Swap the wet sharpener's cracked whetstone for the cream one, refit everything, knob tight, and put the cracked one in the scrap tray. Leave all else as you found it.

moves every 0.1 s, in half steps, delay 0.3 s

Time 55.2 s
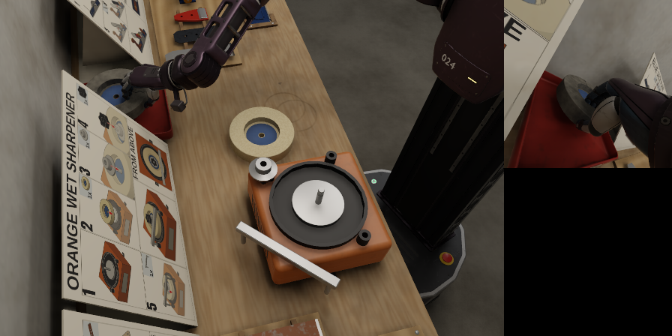C556 R439690426463592509411462525029t512519604i517560606m503560606r490565603l477556591e519629460

hold
hold
hold
R505490497502500506500t503533487m500489495
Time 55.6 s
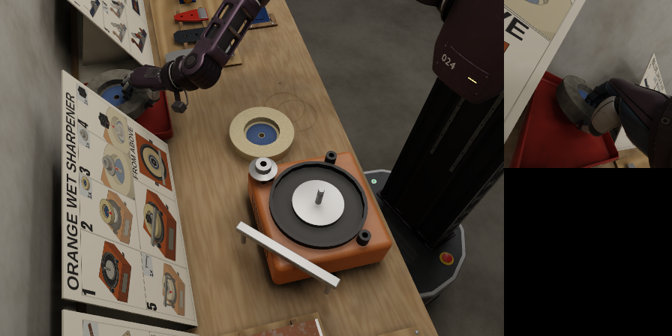C556 R439691426462592509411461525029t511519604i517560606m503560606r490565603l477556591e519629460

R506488498
R506488498
hold
hold
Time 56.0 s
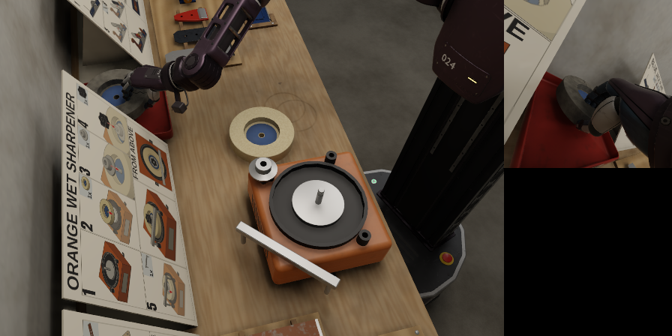C556 R439690426461592509412460525029t512519604i517560606m503559606r490565603l477556591e519629460

R512504500496496508500
R516520499491494511500
R516534502492496510500
R510538501496498508500
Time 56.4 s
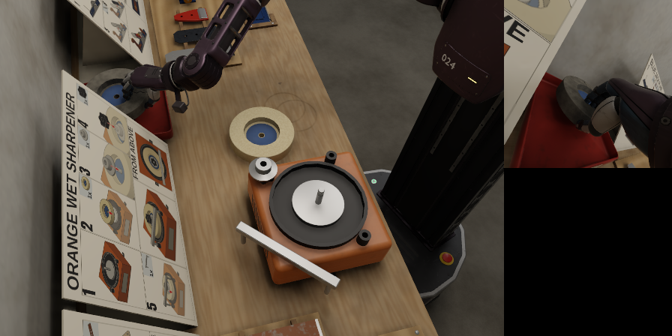C556 R439690426461592509412460525029t512519604i517560606m503559606r490565603l477556591e519629460

R506532498
R504518499t504534487i500480494r499493498
R504506499
R506498501
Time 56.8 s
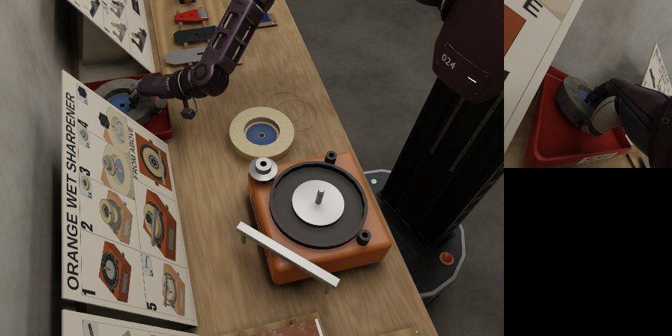C556 R440699425457590502413458524029t512518604i517560606m503559606r490565603l477556591e519634461

hold
R504494499
hold
hold
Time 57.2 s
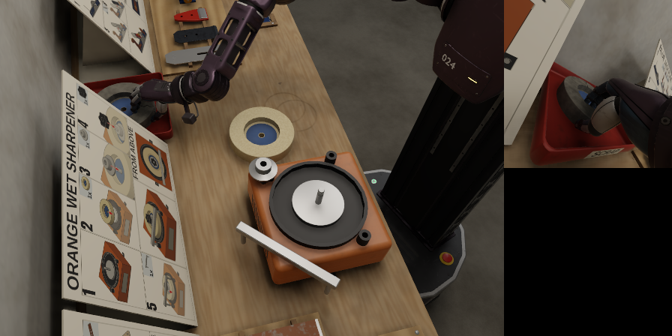C556 R441701426457590502413458524029t513518604i517560606m503559605r489564602l477556591e519635461

R503498501500500500500t500518496i500490498m501495498r500497499
Rt500499500i500500501m500499500r500499500
R504496499t500498500i500502500m500502500r500502500l500502500
R504490499t500497500i500504500m500504500r500504500l500505500
R504470499t500492499i500508499m500509499r500508500l500511500
R506446498i500508499
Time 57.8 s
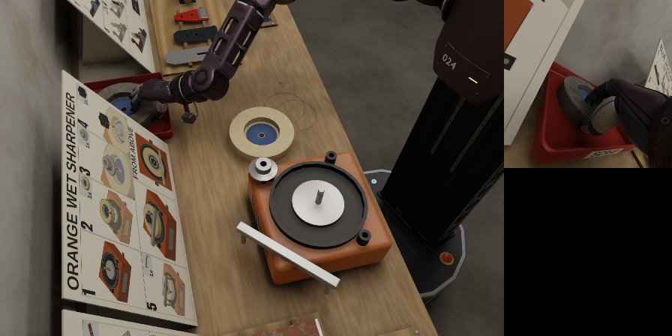C556 R441701426457590502413458524032t513516605i517561606m503560606r489564602l477556591e519635461

R516426502501498497500t500497500i500502500m500504500r500501500l500507500
R528416506502494492500t500501500i500499500r500496500l500504500
R550430515502486482500m500499500
R574452521503482476500i500499500
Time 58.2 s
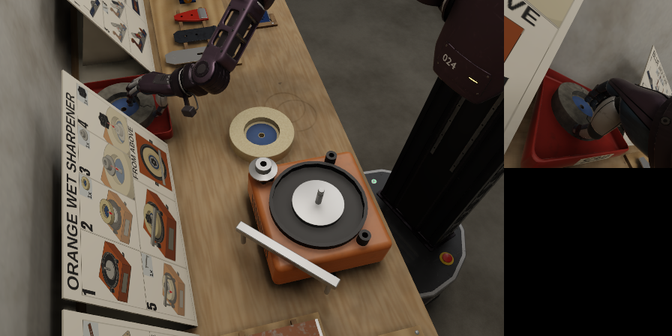C556 R441694425457590502413458524047t513509604i517570605m503568605r489572602l477566592e519632463

R584474519505478471500
R582488508505478471500
R577494490504478469500e515490538
R574496478505478468500e509494521
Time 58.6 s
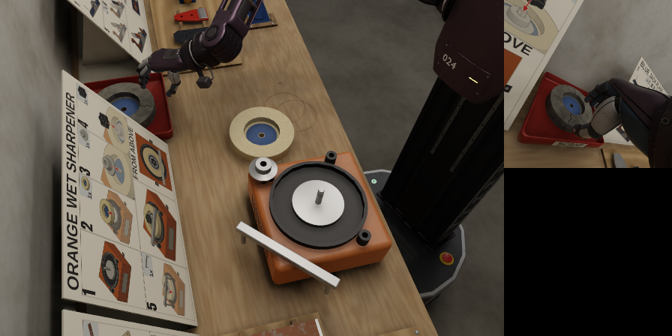C556 R455681429471596500405471513044t513511604i517568606m503567605r489568602l477569592e523620479

R573498466505476468500e503490505
R572498460505478471500
R570500454504478469500
R566502452505478468500
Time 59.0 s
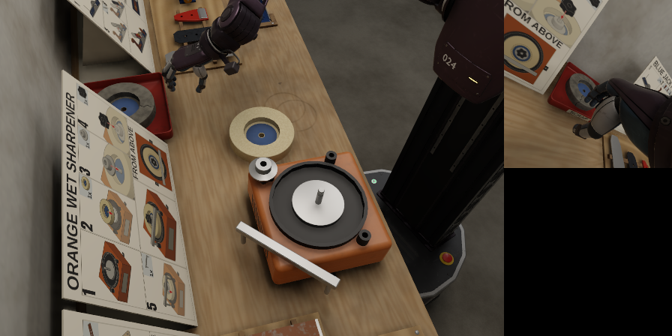C556 R468680426489599500401489499044t513511604i517567606m503567605r489568602l477569592e525619484

R565504450505476468500
R563510454505478471500
R557532460504480473500
R549552465503484479500
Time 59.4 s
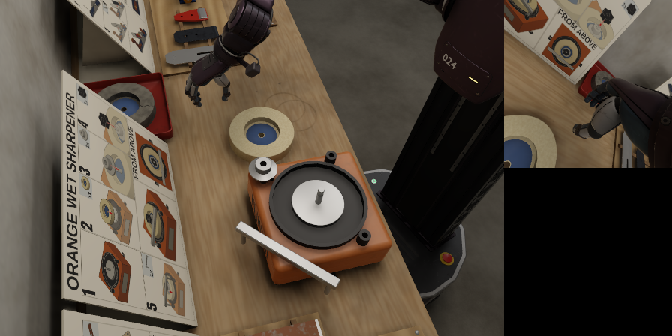C556 R484681416513599504403513481044t513511604i517567606m503567605r489568602l477569592e524616479

R531556477501490487500
R512546490
R504528499
R503514501
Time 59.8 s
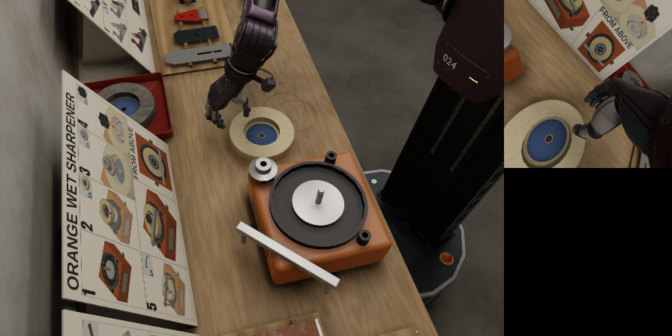C556 R494690409527596508409528470044t513511604i517567606m503567605r489568602l477569592e521619473

hold
R502500499
hold
hold
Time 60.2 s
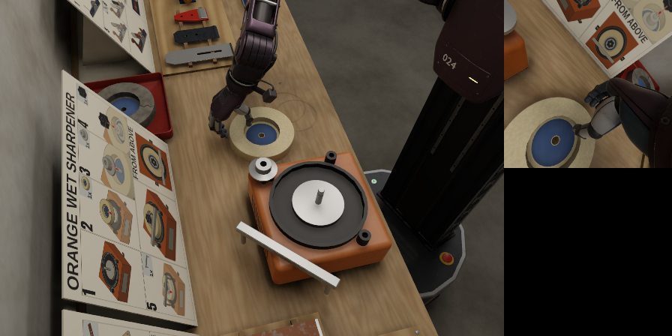C556 R494694409527596508409528470044t513511604i517567606m503567605r489568602l477569592e521621473

hold
hold
R502500499
hold
hold
R503500501
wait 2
R502516499
R502532499e497510492
R503540498e496514486
R504536499
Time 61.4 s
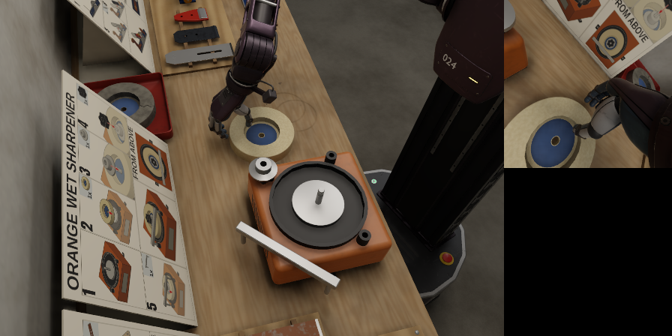C556 R494694409527596508409528470044t513511604i517567606m503567605r489568602l477569592e521621473

R503524501
R503512501
hold
hold
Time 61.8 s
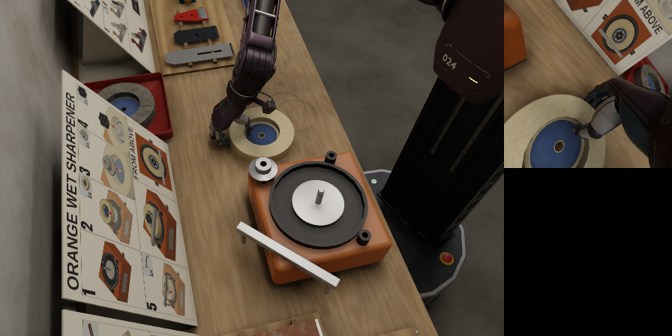C556 R494703409527596508409528470044t513511604i517567606m503567605r489568602l477569592e520624471

R504502499502500499500t500512500i500488500m500488500r501488500l499488500
hold
R503502501t500511500i500491500m500489500r500492500l500490500
Rt500504499i500495498m501499499r500495500
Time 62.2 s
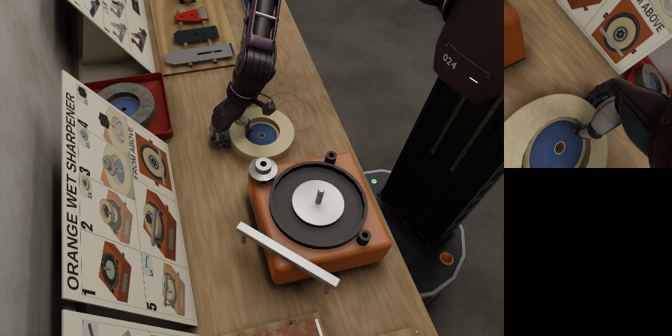C556 R494703409527596508409528470039t513513604i517565606m503565605r489565603l477566592e520624470

Rt501519495i500489497m501496498
Rt503532488i500482494m501492497l500499500
Rt503535486i499480494m500491497
Rt503535485i499478493m500488496r500494498l500498500
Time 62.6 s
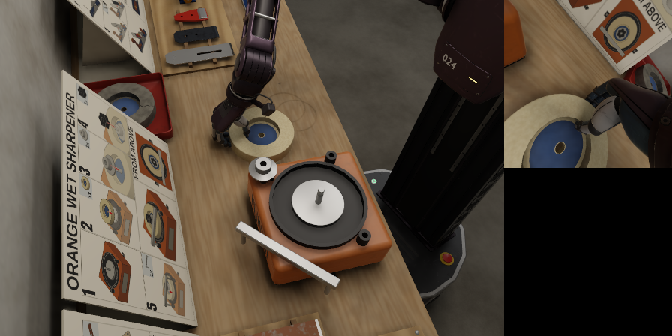C556 R494703409527596508409528470030t513517605i518559606m503560605r490555603l477557592e520624470

Rr500493498
Rl500498500
hold
Rt504533486
hold
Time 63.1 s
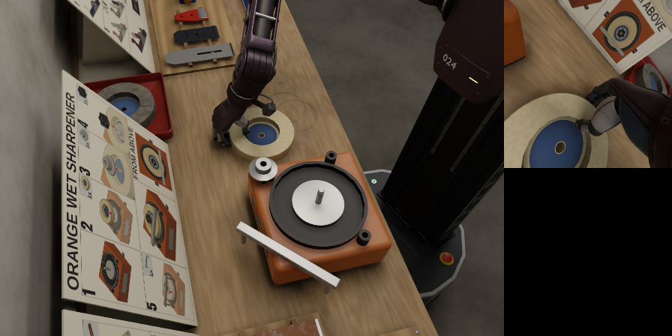C556 R494703409527596508409528470027t513519604i518559606m503559605r489553602l477554592e520624470

Rt503532488i498480494m501489497
Rt503531488
Ri499481494m500490497r501495498
R503498498501500497500t503530489
R503496498501500494500
R502494499503502493500t503529490i500482495r501496499
R503488498503502493500t503528490m501491497
R503474498
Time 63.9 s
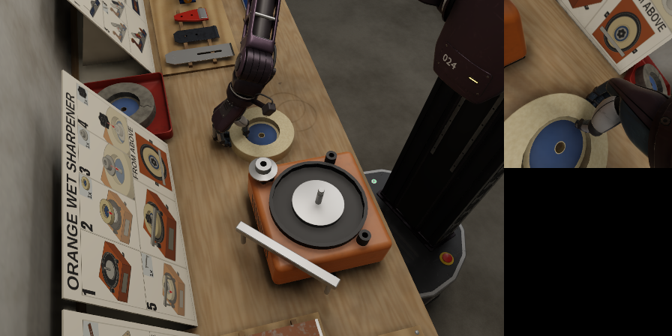C556 R494703409527596508409528470028t513519604i517559606m503559605r489553602l477554592e520624470

R505456497t502528490
R504450499
R504448499
R502462499
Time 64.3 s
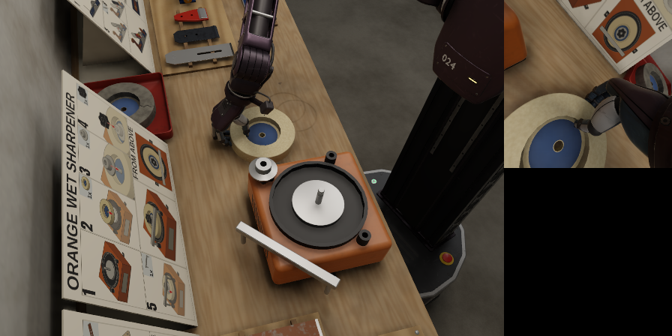C556 R494701409530595509410531471028t515518605i519559606m503559605r490553602l477554592e520624470

R499476498
Rt500527490i498483494r500497499
R503492501
hold
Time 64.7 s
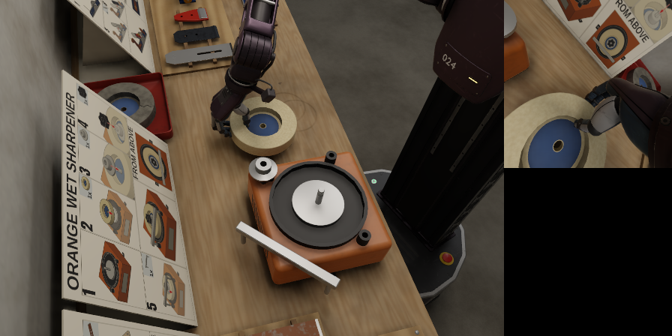C556 R494693409529595509409531471028t515518605i519559606m503559605r490553602l477554592e521620472

Rt500529490i499482495
Rt500531488i499481494m501490497r500496499
hold
hold
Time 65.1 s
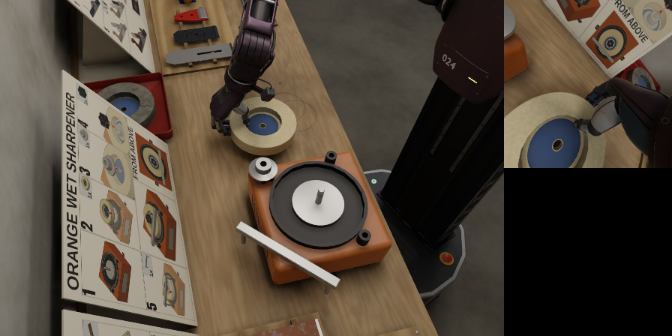C556 R494693409529595509409531471028t515518605i518559605m503559605r490553602l477554592e521620472

R504494499
hold
hold
R504494499
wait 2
R506468494501498497500
R508442487502494496500t499531488i500480494r501497499
R512418478502492496500
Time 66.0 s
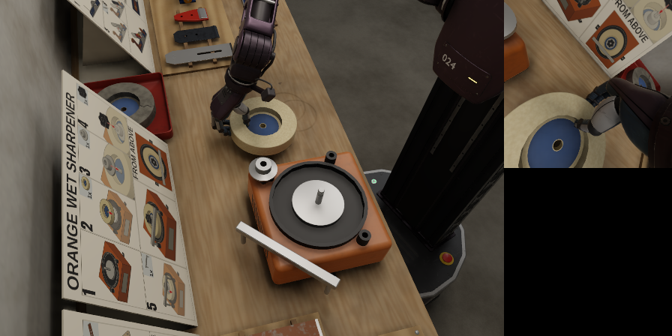C556 R494693409529595509409531471028t514518605i517559605m503560605r489552602l477554592e521620472

R515410476503492493500e505458489
R514402474501492494500e506456487
R516404470501490494500e507454481
R523416459503490493500e509446463
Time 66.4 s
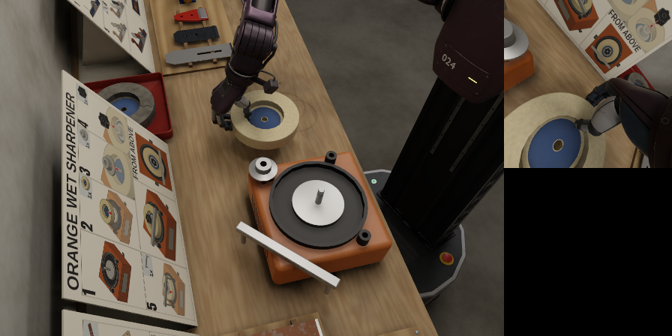C556 R495684407529595511410531468029t513518605i518559606m503560605r490553603l477554592e522616472

R529430442504490495500e508450447
R536452424502490496500e505462432
R539474414501492497500e506466422
R541488413501492497500e508472418
